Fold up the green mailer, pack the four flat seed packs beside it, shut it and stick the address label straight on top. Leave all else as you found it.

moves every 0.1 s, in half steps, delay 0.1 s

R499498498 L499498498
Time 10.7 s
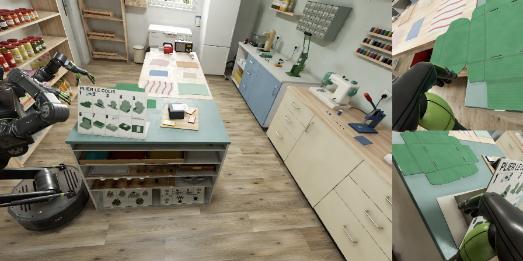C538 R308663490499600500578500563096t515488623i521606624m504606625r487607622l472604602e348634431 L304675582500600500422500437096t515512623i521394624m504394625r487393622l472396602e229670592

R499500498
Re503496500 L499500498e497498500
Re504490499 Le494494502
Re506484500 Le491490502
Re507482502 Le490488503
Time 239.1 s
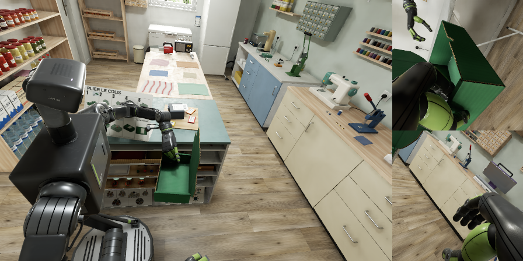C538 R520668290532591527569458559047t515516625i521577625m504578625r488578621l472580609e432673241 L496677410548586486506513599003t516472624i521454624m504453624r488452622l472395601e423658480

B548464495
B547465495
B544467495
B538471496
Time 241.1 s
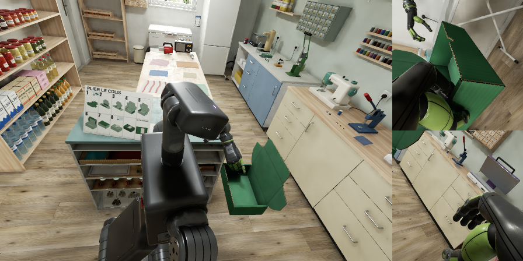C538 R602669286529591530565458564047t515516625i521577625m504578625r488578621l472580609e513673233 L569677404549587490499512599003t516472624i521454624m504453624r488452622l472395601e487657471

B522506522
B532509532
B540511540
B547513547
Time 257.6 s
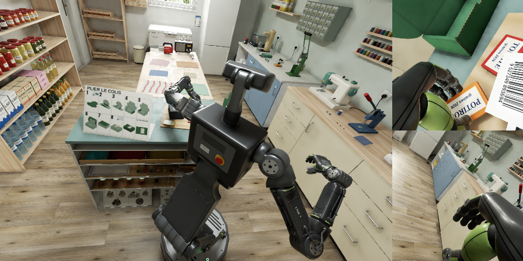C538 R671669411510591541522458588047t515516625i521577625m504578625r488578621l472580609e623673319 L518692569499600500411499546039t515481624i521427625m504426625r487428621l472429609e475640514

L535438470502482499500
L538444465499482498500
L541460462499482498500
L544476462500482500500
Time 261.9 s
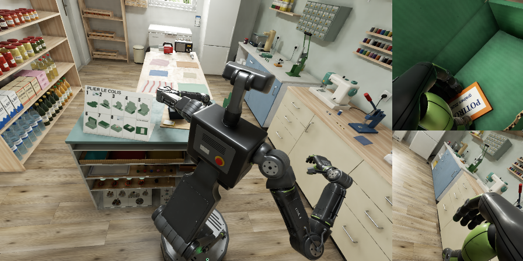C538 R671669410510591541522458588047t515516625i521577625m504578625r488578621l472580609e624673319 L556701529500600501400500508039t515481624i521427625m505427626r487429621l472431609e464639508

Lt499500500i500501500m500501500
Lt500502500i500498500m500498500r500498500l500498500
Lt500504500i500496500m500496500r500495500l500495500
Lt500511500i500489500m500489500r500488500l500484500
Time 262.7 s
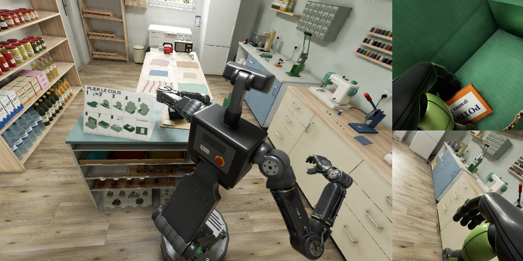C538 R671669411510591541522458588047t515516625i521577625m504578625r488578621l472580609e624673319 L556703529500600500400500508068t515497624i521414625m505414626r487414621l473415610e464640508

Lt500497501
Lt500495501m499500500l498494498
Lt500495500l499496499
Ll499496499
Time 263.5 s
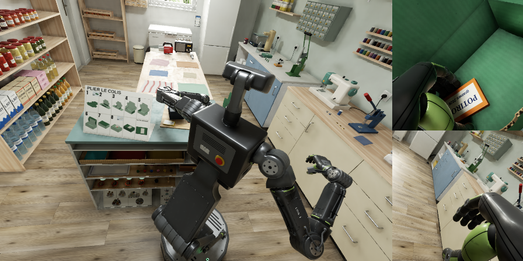C538 R671669411510591541522458588047t515516625i521577625m504578625r488578621l472580609e624673319 L556702529500600500400500508063t515492624i521414625m504414626r487414621l473411609e464640507

L500466500
L498454501500502500500
L498448501500506500500
L497444497500510500500
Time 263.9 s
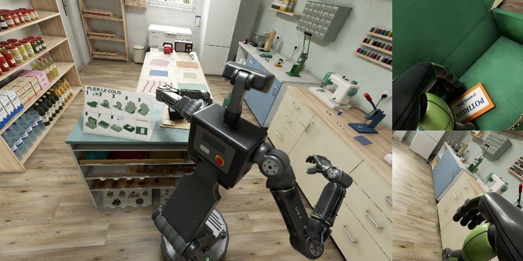C538 R671669411510591541522458588047t515516625i521577625m504578625r488578621l472580609e624673319 L556695530500600501400500510063t515492624i521414625m504414626r487414621l472411609e464638508

L495444497500516500500
L489444496500522500500
L486450496498520501500
L487462498498516501500
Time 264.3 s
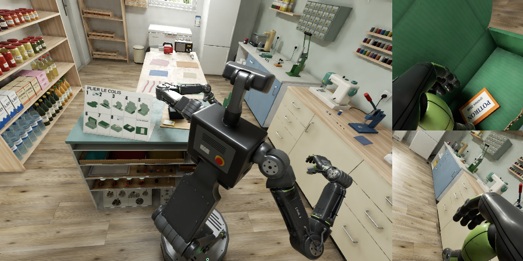C538 R671669411510591541522458588047t515516625i521577625m504578625r488578621l472580609e624673319 L554682529500600501403500524063t515492624i521414625m504414626r487414621l472411609e463634508

L492478499500510500500
L494490500500504500500
hold
hold
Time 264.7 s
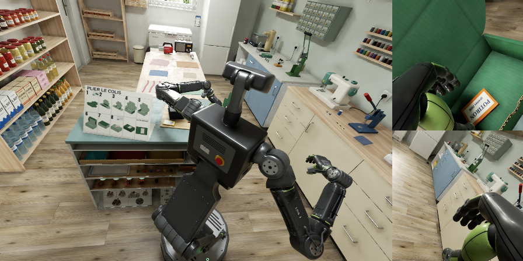C538 R671669411510591541522458588047t515516625i521577625m504578625r488578621l472580609e624673319 L553679529500600500404500529063t515492624i521414625m504414626r487414621l472411609e463634508

hold
L502500499
B500500501
L503498497500502500500 B500499502
L504498499 B501499504
L506498498500502500500 B501499505
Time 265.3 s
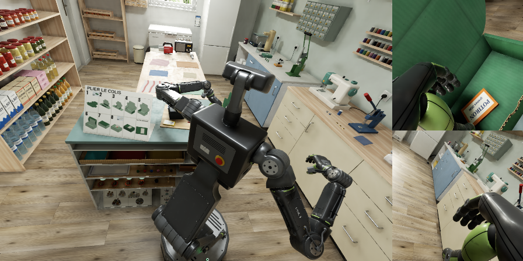C538 R671669411509591541521458588047t515516625i521577625m504578625r488578621l472580609e624673319 L553679529500600500404500529063t515492624i521414625m504414626r487414621l472411609e464635508

L507498499 B501499506
L509498498500502500500 B502499506
L509498498500504500500 B502498508
L509500498500504500500 B502498509
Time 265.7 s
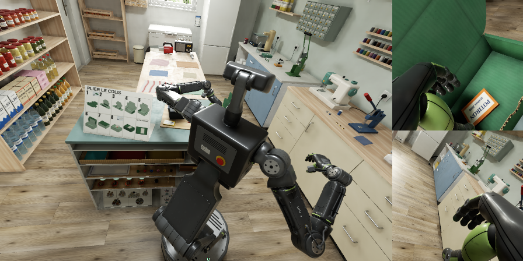C538 R672669414509591541520458589047t515516625i521577625m504578625r488578621l472580609e627673321 L553679529500600500404500529063t515492624i521414625m504414626r487414621l472411609e464636508

L512500495500504500500 B502498510
L515498495500504500500 B502497511
L514498498500506500500 B502497512
L516498497500506500500 B503497513
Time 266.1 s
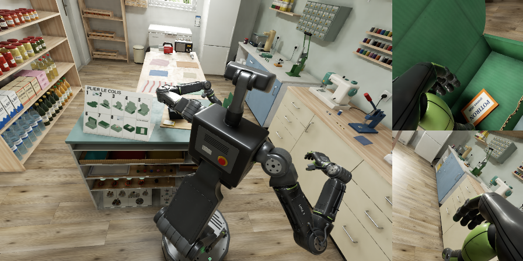C538 R672669418507591541517458589047t515516625i521577625m504578625r488578621l472580609e631673324 L553679529500600500404500529063t515492624i521414625m504414626r487414621l472411609e465639506

L516498497500506500500 B503497514
L517498496500506500500 B503497515
L517498496500506500500 B504496516
L520498496502506499500 B504496517
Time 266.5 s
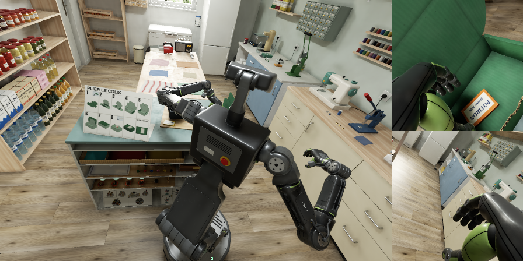C538 R674669424505591542513458590047t515516625i521577625m504578625r488578621l472580609e636673328 L553679529500600500404500529063t515492624i521414625m504414626r487414621l472411609e466641505

L523498496500506500500 B504496517
L522498495500508500500 B504496518
L522500495500508500500 B504496519
L522498495500508500500 B504496520
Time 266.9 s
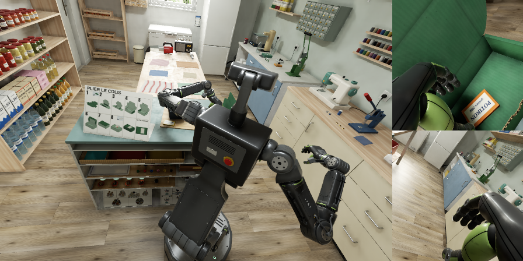C538 R675669431503591542508458590047t515516625i521577625m504578625r488578621l472580609e643673334 L554679529500600500404500529063t515492624i521414625m504414626r487414621l472411609e468644503

L523498496500508500500 B504495521
L525498495502508499500 B505495521
L526498494500510500500 B505495521
L526498494500510500500 B505495522
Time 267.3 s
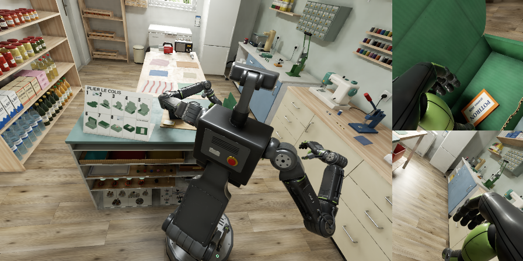C538 R675669439500591542502458591047t515516625i521577625m504578625r488578621l472580609e650673340 L554679529500600500404500529063t515492624i521414625m504414626r487414621l472411609e470646501

L526498494500508500500 B505495523
L526498494500508500500 B505495523
L527498495500510500500 B505495524
L527498495502510499500 B505495524
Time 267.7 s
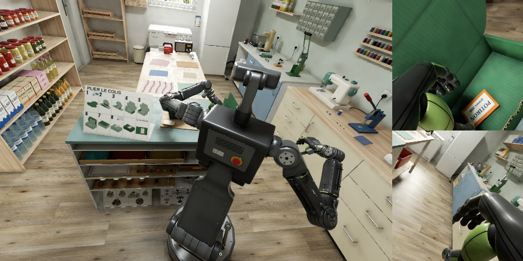C538 R675669449498591542496458591047t515516625i521577625m504578625r488578621l472580609e657673348 L554679529500600500404500529063t515492624i521414625m504414626r487414621l472411609e472648499

L528498492502510499500 B505494524
L528498492500510500500 B505494524
L529498494500510500500 B505494525
L529498494500510500500 B506495525
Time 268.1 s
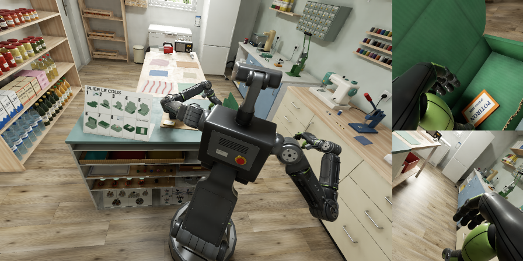C538 R675669459494591542489458590047t515516625i521577625m504578625r488578621l472580609e664673357 L554679529500600500405500530063t515492624i521414625m504414626r487414621l472411609e474650497

L526498494500510500500 B506495524
L527498495500510500500 B505495524
L529498494500510500500 B505494525
L528496492502510499500 B505494525
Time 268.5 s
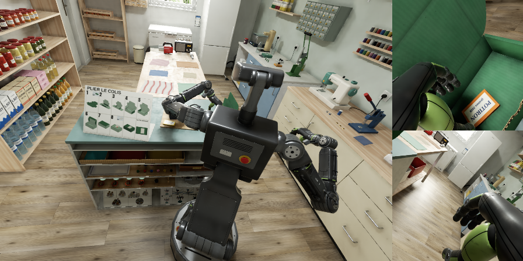C538 R673669469491591541482458589047t515516625i521577625m504578625r488578621l472580609e670673367 L554679529500600500405500530063t515492624i521414625m504414626r487414621l472411609e477650495

L528498492502508499500 B505494524
L528498492500510500500 B506495524
L527498495500510500500 B506495524
L526498496500510500500 B505495524
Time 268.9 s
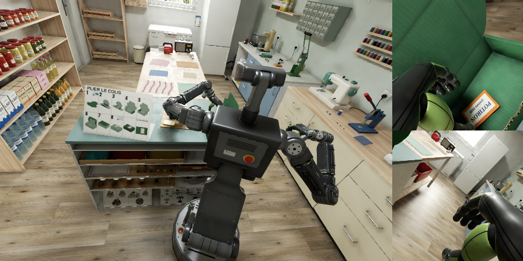C538 R671669478488591540475458587047t515516625i521577625m504578625r488578621l472580609e675673376 L554679529500600500405500530063t515492624i521414625m504414626r487414621l472411609e479651493

L526498494500508500500e520496512 B505495523
L526498491500508500500 B505495523
L525498492500510500500 B505495522
L525498495500510500500 B505495522
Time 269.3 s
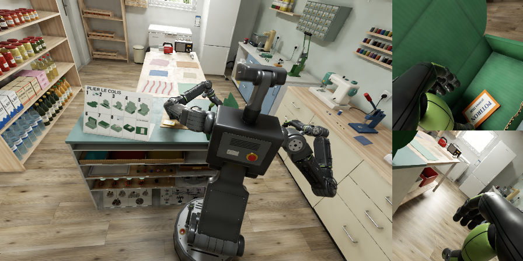C538 R668669488485591539469458585047t515516625i521577625m504578625r488578621l472580609e680673386 L554679529500600500404500530063t515492624i521414625m504414626r487414621l472411609e480651491

L523498496502508499500 B504495521
L522498495502508499500 B504495521
L520498493500508500500 B504495520
L522498495500508500500 B504496520
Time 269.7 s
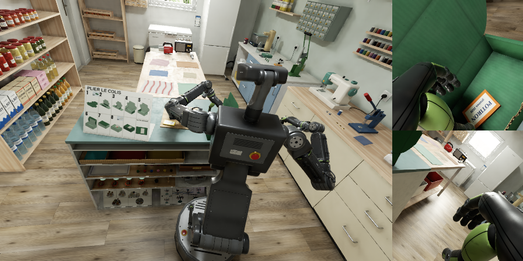C538 R665669495483591538464458583047t515516625i521577625m504578625r488578621l472580609e682673393 L554679529500600500405500530063t515492624i521414625m504414626r487414621l472411609e481651490

L522498495500508500500 B504496519
L519498494500506500500 B504496518
L517498496500506500500 B504496517
L517498496500506500500 B504496516
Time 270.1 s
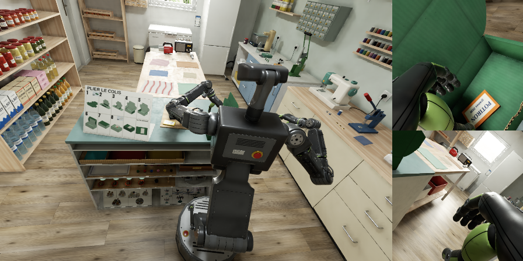C538 R662669503481591537459458581047t515516625i521577625m504578625r488578621l472580609e686673403 L554679529500600500404500529063t515492624i521414625m504414626r487414621l472411609e483651488

L516498494499506498500 B503496515
L516498494502506499500 B503497514
L513498494502506499500 B503497513
L512498495500506500500 B503497513
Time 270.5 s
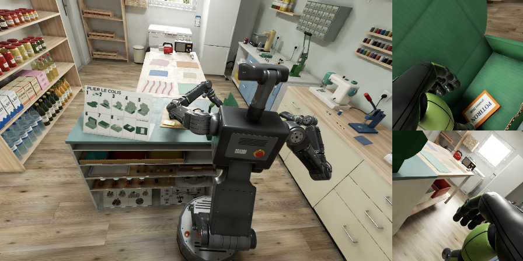C538 R659669508479591536455458579047t515516625i521577625m504578625r488578621l472580609e687673409 L555679529500600500405500530063t515492624i521414625m504414626r487414621l472411609e484651487

L510498497500504500500 B502498512
L510498497500504500500 B502498510
L509498495 B502498509
L510498497500502500500 B502498508
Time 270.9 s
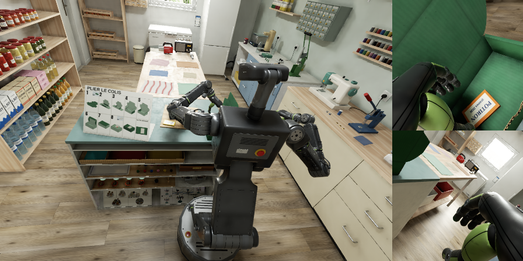C538 R657669512478591536453458577047t515516625i521577625m504578625r488578621l472580609e688673414 L554679529500600500405500530063t515492624i521414625m504414626r487414621l472411609e485651486

L509498498500504500500 B502498507
L505498496 B501498506
L503498497 B501499505
L502498496502502499500 B501499504
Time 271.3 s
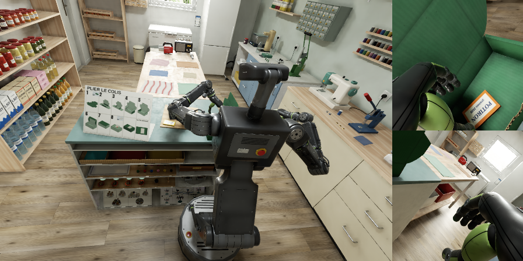C538 R655669514477591535451458577047t515516625i521577625m504578625r488578621l472580609e689673416 L555679529500600500405500530063t515492624i521414625m504414626r487414621l472411609e486651486

L500498497 B501500503
hold
hold
hold
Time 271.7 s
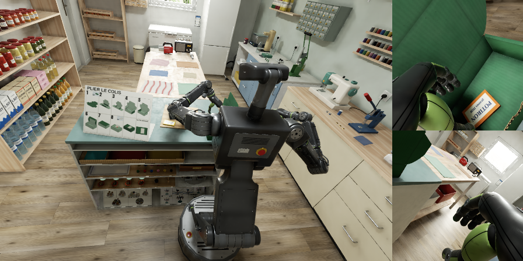C538 R655669515477591535451458576047t515516625i521577625m504578625r488578621l472580609e689673418 L554679529500600500405500530063t515492624i521414625m504414626r487414621l472411609e486651486

hold
L483498499502498499500
L466498500503496497500
L449498502503494497500
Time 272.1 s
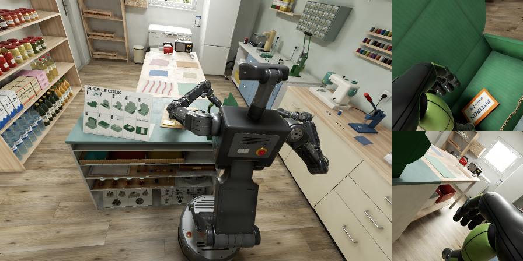C538 R655669515477591535451458576047t515516625i521577625m504578625r488578621l472580609e689673418 L551679529501600501404501528063t515492624i521414625m504414626r487414621l472411609e483651484

L436498502506494498500
L430498504506494498500
L431498506506492498500
L431498506506492498500
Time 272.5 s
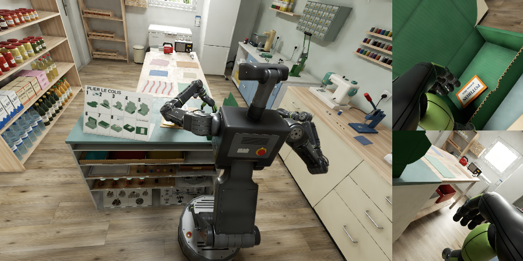C538 R654669515477591535451458576047t515516625i521577625m504578625r488578621l472580609e689673418 L537679531503600506403501523063t515492624i521414625m504414626r487414621l472411609e474651478

L430500504505492496500
L429500503506492495500
L434500503506494498500
L447498503504494499500
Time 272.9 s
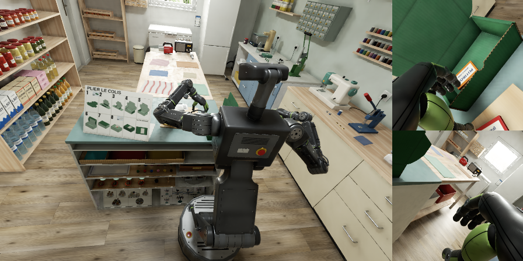C538 R654669515477591535451458576047t515516625i521577625m504578625r488578621l472580609e689673418 L522679532505599510402503518063t515492624i521414625m504414626r487414621l472411609e466651471

L463498503504496499500
L480498501
hold
hold
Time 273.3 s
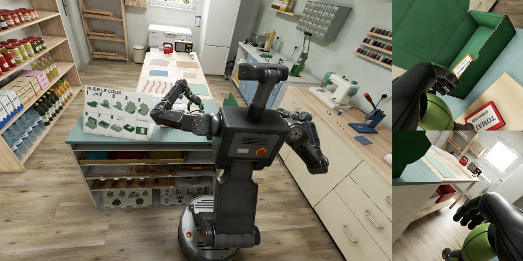C538 R654669515477591535451458576047t515516625i521577625m504578625r488578621l472580609e689673418 L517679533506599512401504516063t515492624i521414625m504414626r487414621l472411609e464651469

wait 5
Lt500501500i500499500
Lt500505501i501494501m501497500r500506499l500501501
Lt500512501i501490501m501490501r501523491l502518501
Lt500516499i502485499m502484500r502541469l506543488
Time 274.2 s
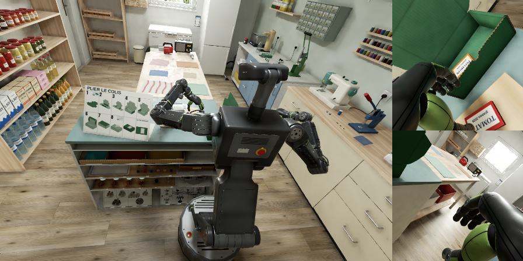C538 R654669515477591535451458576047t515516625i521577625m504578625r488578621l472580609e689673418 L517679533505599512401503516067t515494624i521412626m504413626r487415621l472411609e464651469

Lt500514498i502490499m502484499r502537456l507546465
Li502492498r502519458l504527454
Li501496499
hold
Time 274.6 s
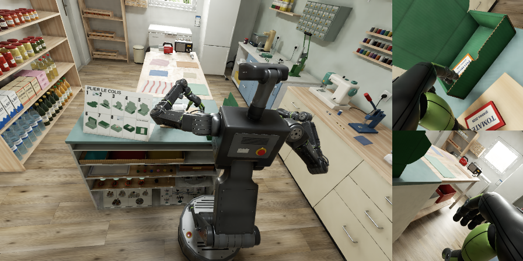C538 R654669515477591535451458576047t515516625i521577625m504578625r488578621l472580609e689673418 L517679533505599512401503516096t515512623i524397625m506395625r490460576l479463576e464651469

Ll501500496
Lr500500499l501500498
L497502497t500483501i500512501m500513500l500499497
L495508497
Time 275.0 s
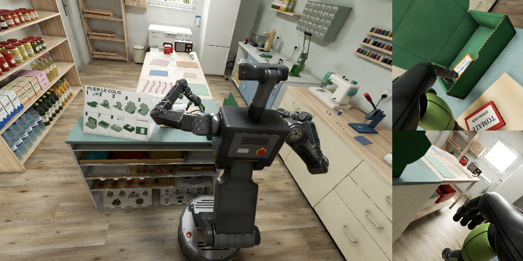C538 R654669515477591535451458576047t515516625i521577625m504578625r488578621l472580609e689673418 L517679533505599512401503516096t515508624i524398625m506397625r490460566l479462561e464651469

L493514498t500486501i500512500m500512500
L492520499t500494500i500510500m500506500
L490524501t500496500i500505500m500505500
L489528499i500504500m500505500
